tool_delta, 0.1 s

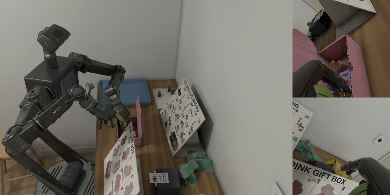R -132 810 963, 21 98 -4, 96 -21 -20, 96, tips 15 -12 123, 23 106 124, 6 106 125, -10 40 66, -21 39 60. L -116 1088 1313, 16 98 8, -49 0 87, 7, tips 14 -34 124, 24 -56 126, 6 -56 125, -10 -43 56, -22 -42 51. Base. Camera 1142, 1 56 83, 100 -3 0

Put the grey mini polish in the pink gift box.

R500500500500500500500t500500500i499500500m499500500r500500500l500500500 L501501503499500500502t501502500i500498500m500498500r500500500l501501501 B500500500
